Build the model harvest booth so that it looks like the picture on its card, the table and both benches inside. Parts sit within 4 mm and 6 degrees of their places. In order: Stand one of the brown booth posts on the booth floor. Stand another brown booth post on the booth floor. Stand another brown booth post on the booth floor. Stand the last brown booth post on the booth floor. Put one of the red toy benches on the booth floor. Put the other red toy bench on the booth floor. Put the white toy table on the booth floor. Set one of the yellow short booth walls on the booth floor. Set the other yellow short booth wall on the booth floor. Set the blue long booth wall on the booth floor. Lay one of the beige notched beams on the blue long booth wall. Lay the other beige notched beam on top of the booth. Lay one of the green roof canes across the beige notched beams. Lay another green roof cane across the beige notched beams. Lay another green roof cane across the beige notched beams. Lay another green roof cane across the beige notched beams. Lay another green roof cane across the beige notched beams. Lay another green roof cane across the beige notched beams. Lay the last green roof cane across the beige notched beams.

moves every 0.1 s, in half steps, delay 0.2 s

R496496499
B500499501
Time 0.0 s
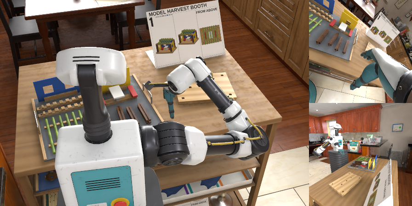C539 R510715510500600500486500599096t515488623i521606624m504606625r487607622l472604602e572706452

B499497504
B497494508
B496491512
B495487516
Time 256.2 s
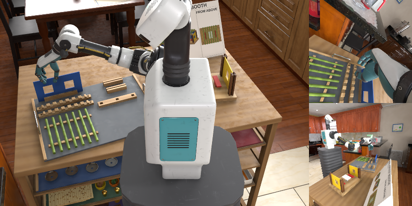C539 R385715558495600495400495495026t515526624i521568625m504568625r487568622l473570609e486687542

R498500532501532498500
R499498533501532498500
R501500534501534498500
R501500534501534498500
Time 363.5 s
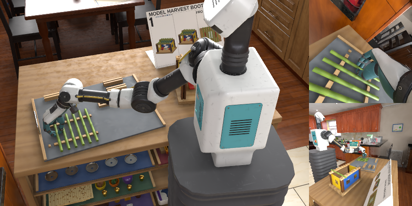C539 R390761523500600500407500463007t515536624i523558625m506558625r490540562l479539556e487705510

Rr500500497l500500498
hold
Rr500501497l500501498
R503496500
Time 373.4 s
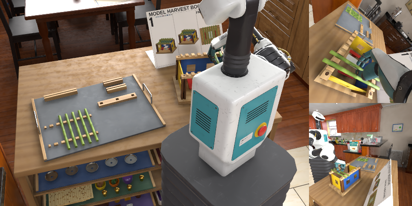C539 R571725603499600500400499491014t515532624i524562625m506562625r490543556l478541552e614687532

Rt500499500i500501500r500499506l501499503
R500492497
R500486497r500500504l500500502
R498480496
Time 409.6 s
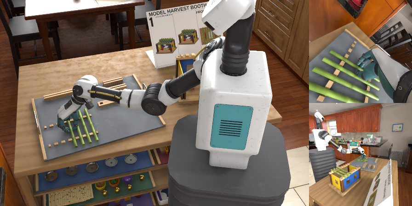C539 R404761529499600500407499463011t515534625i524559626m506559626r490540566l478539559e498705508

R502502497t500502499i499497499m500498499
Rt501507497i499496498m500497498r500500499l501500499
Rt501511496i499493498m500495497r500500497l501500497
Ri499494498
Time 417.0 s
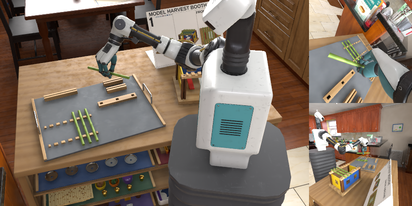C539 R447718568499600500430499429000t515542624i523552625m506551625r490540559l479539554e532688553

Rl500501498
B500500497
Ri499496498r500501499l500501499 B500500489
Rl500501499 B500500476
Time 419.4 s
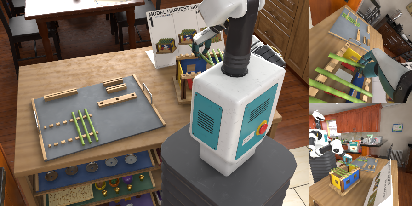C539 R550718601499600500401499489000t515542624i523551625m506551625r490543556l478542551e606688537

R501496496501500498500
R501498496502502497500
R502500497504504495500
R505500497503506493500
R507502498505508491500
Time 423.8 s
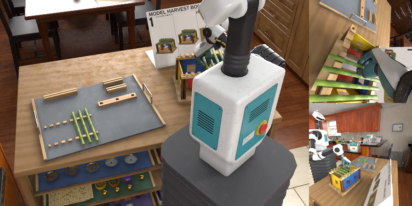C539 R556730601531594513406529515000t514539624i523553625m506553625r490543556l478542551e605698529

R494492498t501492500i500506500m500506500r500499505l501498505
R497492498t501492500i500508500m500508500r500499504
R498492499t500497500r500500503
R498490499r500500502l500500502
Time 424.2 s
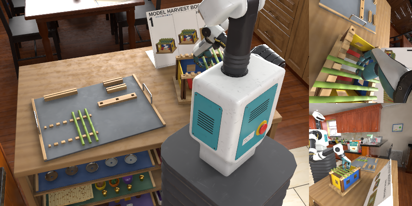C539 R556729601531594513406529515015t515531624i523561625m506561625r490540560l479539555e604698529

R498488499r500500502
R498484496r500500502l500500502
R498482496r500500502
R500480497r500500502l500500502
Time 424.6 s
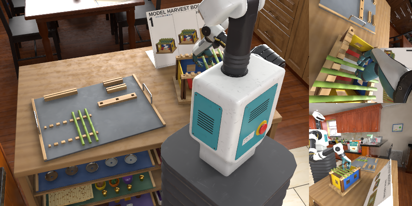C539 R555727601531594513406529515021t515529624i523564625m506565625r490540563l479539558e604698530

R500478497r500500502
R498478499
R498478499
R500478497498498503500
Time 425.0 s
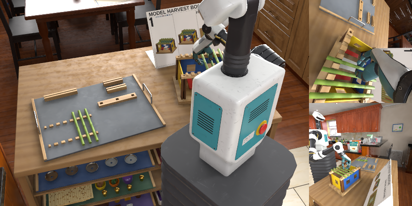C539 R555723601531594513406529515021t515529624i523564625m506565625r490540566l478539560e604696531

R500478497495494506500
R501476498493492512500
R504478498492488517500
R504482498491486518500
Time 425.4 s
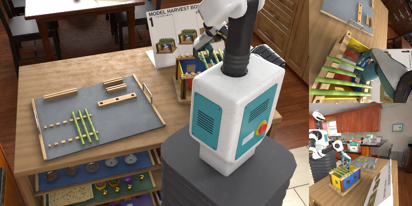C539 R555719601526596511404525511021t515529624i523564625m506565625r490540566l478539560e607693533

R503484500488484521500
R502484501490484522500
R503486500491486521500
R501490498491488518500
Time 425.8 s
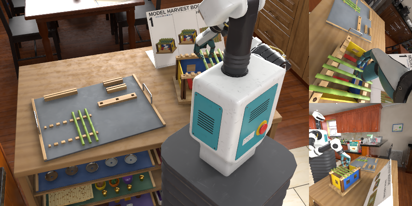C539 R556716601513599506401513500021t515529624i523564625m506565625r490540566l478539560e613686535

R501492498490490515500
R500494497495494509500
R500496497
hold
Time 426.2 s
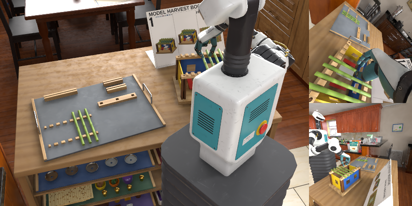C539 R556715601500600500400500491021t515529624i523564625m506565625r490540566l478539560e614683536

hold
hold
B500500507
B500500519
B500500532
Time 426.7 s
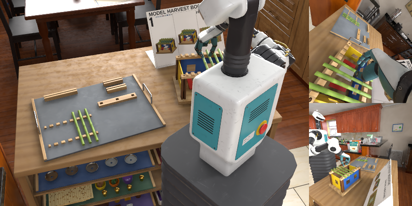C539 R555715601500600500400500491021t515529624i523564625m506565625r490540566l478539560e613683537

B500500545
B500500555
B500500563
B500500570
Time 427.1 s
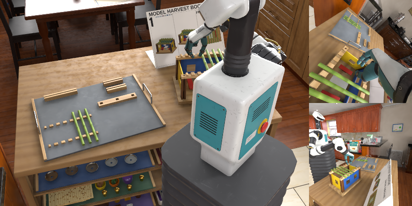C539 R537715601500600500402500480021t515529624i523564625m506565625r490540566l478539560e600683544

B500500573
B500500574
B500500572
B500500568
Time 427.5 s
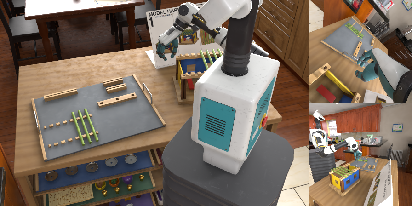C539 R503715595500600500409500459021t515529624i523564625m506565625r490540566l478539560e576683554

B500500561
B500500552
B500500540
B500500527
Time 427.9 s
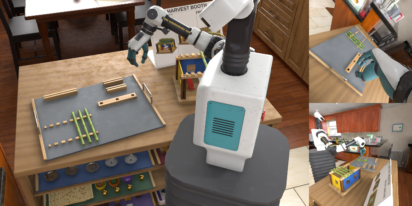C539 R473715584500600500418500442021t515529624i523564625m506565625r490540566l478539560e554683557

B500500514
hold
hold
hold
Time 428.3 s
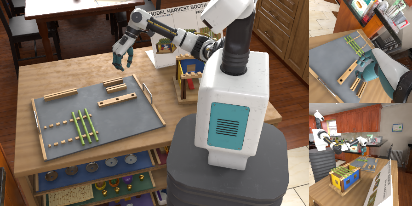C539 R463715578500600500423500436021t515529624i523564625m506565625r490540566l478539560e547683558

hold
hold
R495500493i500502500
R490502487500502500500t500505499i500499500m500498499r500500499l500500499
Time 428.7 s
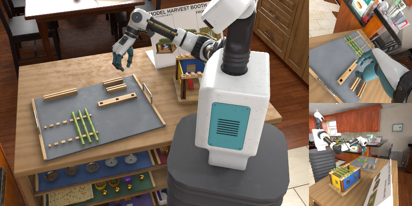C539 R463715578500600500423500437021t515529624i523564625m506565625r490540566l478539560e548683558

R480506477500504500500t500502500m500499500r500500501l501500500
R473510470500506500500t500503499i500499500r500500499
R462516462500506500500t501506499i500498500m500497500r500500497l500501498
R454522455500508500500t500499500i500501500m501500500r500500499l499500500
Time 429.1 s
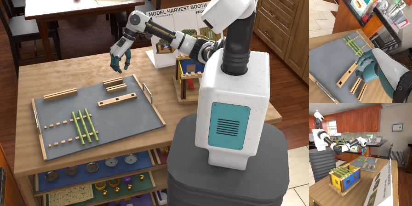C539 R459717575500600500421500439017t515531624i523564625m506564625r490540566l479539559e545687555

R448524450500508500500t500503500i500499500m500499500l500500499
R447524448502508501500t499496502i500500501m500501501r500500502l500500501
R447526448503510500500t500497501
R446526449502510501500l500500501
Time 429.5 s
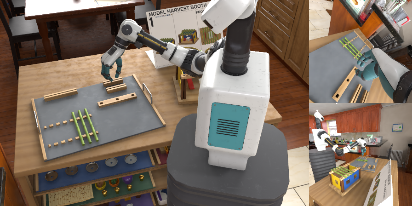C539 R447724564500600500417500444016t515532624i523564625m506563625r490540565l479539559e535696546

R444528448500510500500
R446528449500510500500
R449528449502508501500
R449528449502508501500
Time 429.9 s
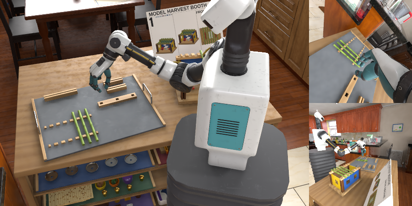C539 R435730553500600500413500450018t515530624i523563626m506563626r490540566l479539559e523704534

R449528449500510500500
R447526448500510500500
R447526448502510501500
R448528450502508501500
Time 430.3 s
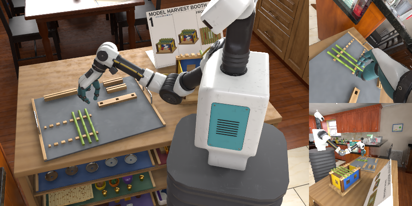C539 R425736544500600499410500456018t515530624i523563626m506563626r490540566l479539559e513707521

R452528454502508501500
R457528461502508501500
R468528469502506501500
R479530475500504500500
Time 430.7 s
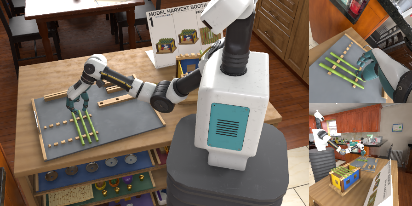C539 R414743535500600500408500461018t515530624i523563626m506563626r490540566l479539559e505706511

R488532486
R495532493
R501528496
R504522495
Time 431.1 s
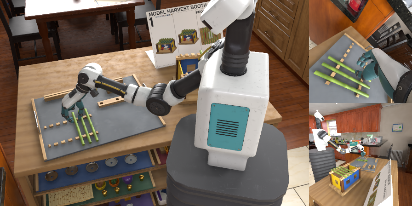C539 R410750532500600500407500463018t515530624i523563626m506563626r490540566l479539559e502706508

R502514497
R501508496
hold
hold
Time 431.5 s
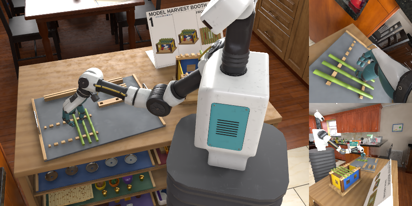C539 R410755532500600500407500463018t515530624i523563626m506563626r490540566l479539559e503706507

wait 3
R504500498
R504502498
R504504498
R504506498502502501500
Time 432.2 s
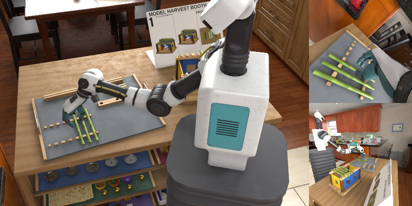C539 R411755532500600500407500463018t515530624i523563626m506563626r490540566l479539559e503706507

R506508499
R504506498
R501506498
R500508497
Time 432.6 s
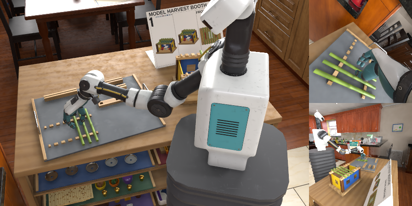C539 R411757532500600500407500464018t515530624i523563626m506563626r490540566l479539559e504707507

R501508496
R502508497
R502506497
R501502498
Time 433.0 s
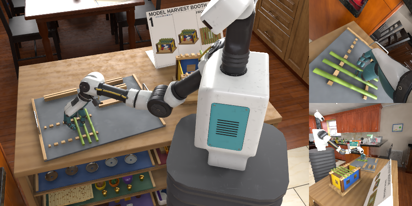C539 R411760532500600500407500464018t515530624i523563626m506563626r490540566l479539559e504707507

R501500498
hold
hold
R502498497
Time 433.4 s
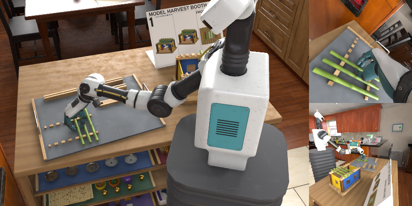C539 R411761532500600500407500464017t515531624i523563626m506563626r490540566l479539559e503707507

hold
R504500498t500505500i500494500m500494500
R503500500
R503500500t500505500i500493499m500494499
Rt500504500i500493499m500499499
Rt500501499i500498499m500498499
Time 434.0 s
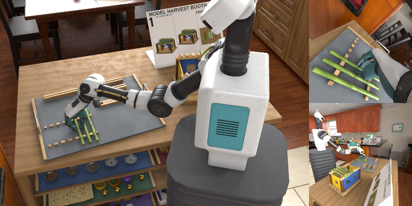C539 R411761532499600500407499464009t515535625i524559626m506559626r490540566l479539559e503707507

Rt500505498i499497498m500496498r500500499l500500499
R504502498r500500497l501500497
Ri499496499m500496499
Rr500500497
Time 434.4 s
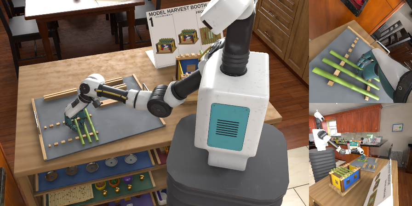C539 R411761532499600500407500464008t515535624i524558625m506558625r490540564l479539558e503707507

Rr500500497l500500498
R504500498l500500498
R504498498
Rt500505499r500501498l500501499
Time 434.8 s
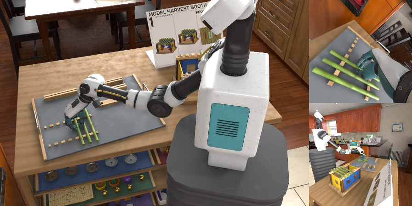C539 R411761532499600500407499464007t515535624i524558626m506558626r490540561l479539555e503707507

R504494498
R504490498
R504486498
R504486498
R501486496r500501499l500500499
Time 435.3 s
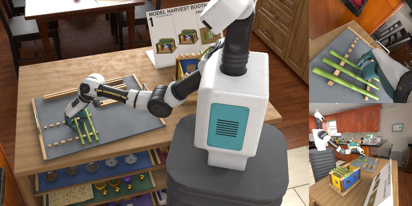C539 R411760532500600500407500464006t515537624i524558626m506558626r490541559l479540554e504707507

R495490493
R488494493i500497499m500497499
R486496492t500502500
R486496492
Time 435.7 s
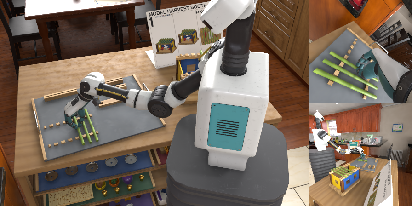C539 R411759531500600500407500464000t515540623i523554625m506555625r490542559l479540553e503706506

R506496499t500497501i500498501m500497501r500498508l500499506
Rt500498500
Ri500497501
Rt500505499i500500499m500500499r500501501
